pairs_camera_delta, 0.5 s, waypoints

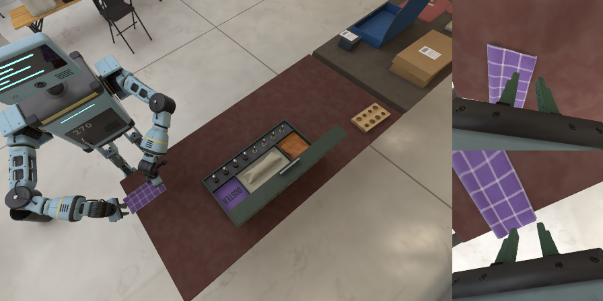R -560 331 1190, 17 27 95, 43 85 -32, 33. L -387 184 1220, -3 50 86, 60 70 -38, 30. Base. Camera 2036, -9 -45 -89

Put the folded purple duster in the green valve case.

R: position x=-33 y=-4 z=-8 rotation rx=+10.9 ry=+12.0 rz=+10.3 grip=+5 | L: position x=+3 y=-37 z=-10 rotation rx=-3.6 ry=-2.2 rz=+1.4 | base forward=+0 left=+0 turn_left=+0.0
